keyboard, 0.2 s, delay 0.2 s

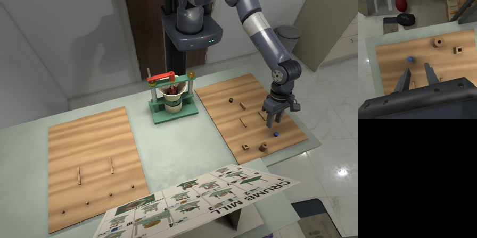R 386 657 449, 13 96 -24, -88 0 -48, 37. Base. Camera 1582, 0 82 58, 100 0 0

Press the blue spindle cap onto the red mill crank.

> d6 f5 s1
